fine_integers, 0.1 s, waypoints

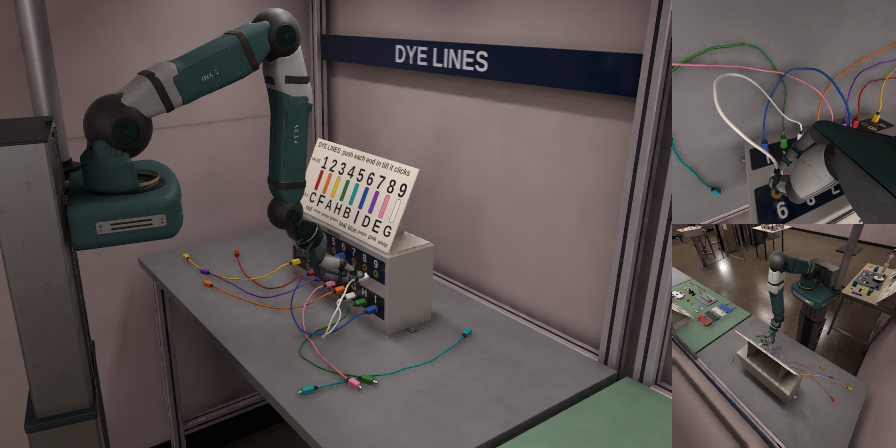R 530 43 148, 86 -34 -38, -10 62 -78, 1, tips 15 36 124, 16 58 125, 6 45 63. Base. Camera 27 -1151 737, 34 88 -34, 93 -36 -1
53037,4346,14772,-6353,19725,-8768,64,1495,3622,12368,1578,5848,12545,632,4524,6264,0,0,0

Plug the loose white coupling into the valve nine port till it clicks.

53030,4345,14851,-6209,19776,-8723,0,1892,6373,11083,2170,2856,11047,628,4522,6248,-20,0,3
